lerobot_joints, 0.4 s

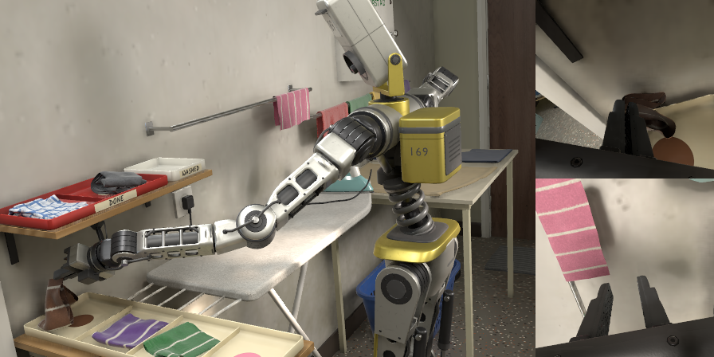R joints 2 101 -52 127 -67 -63 59, 424 -402 1089, 100 1 8, 8 0 -100, 30. L joints 36 48 3 42 78 -33 -89, 601 660 1009, 91 19 -37, -8 -79 -61, 3. Torso joints 490. Base. Camera -566 1483 1513, 55 -80 -24, -84 -54 -10
{"right_j1.pos": 1.7, "right_j2.pos": 101.4, "right_j3.pos": -52.2, "right_j4.pos": 126.5, "right_j5.pos": -67.4, "right_j6.pos": -62.9, "right_j7.pos": 59.3, "right_grip.pos": 27, "left_j1.pos": 36.4, "left_j2.pos": 48.2, "left_j3.pos": 3.5, "left_j4.pos": 42.2, "left_j5.pos": 77.9, "left_j6.pos": -32.8, "left_j7.pos": -88.7, "left_grip.pos": 3, "t1.pos": 489.6, "forward.pos": 0.0, "left.pos": 0.0, "turn_left.pos": 0.0}

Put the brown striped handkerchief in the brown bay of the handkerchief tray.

{"right_j1.pos": 1.7, "right_j2.pos": 101.4, "right_j3.pos": -52.2, "right_j4.pos": 126.5, "right_j5.pos": -67.4, "right_j6.pos": -62.9, "right_j7.pos": 59.3, "right_grip.pos": 27, "left_j1.pos": 35.0, "left_j2.pos": 50.4, "left_j3.pos": 0.5, "left_j4.pos": 44.9, "left_j5.pos": 75.1, "left_j6.pos": -38.6, "left_j7.pos": -83.8, "left_grip.pos": 5, "t1.pos": 489.6, "forward.pos": -0.2, "left.pos": 0.0, "turn_left.pos": 0.0}
